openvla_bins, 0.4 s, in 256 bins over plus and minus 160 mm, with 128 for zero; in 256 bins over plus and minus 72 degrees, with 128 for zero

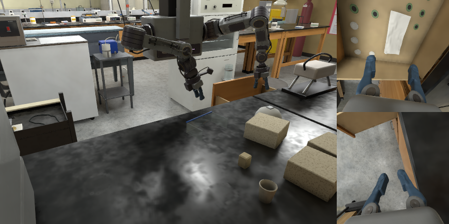R 147 -77 1101, 37 73 58, 47 39 -79, 20. L 561 -150 1402, 10 95 28, 49 20 -85, 72. Base. Camera 1362, 0 -90 -44

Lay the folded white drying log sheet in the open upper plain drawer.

128 128 128 128 128 128 72 127 125 126 128 128 128 253 128 128 128
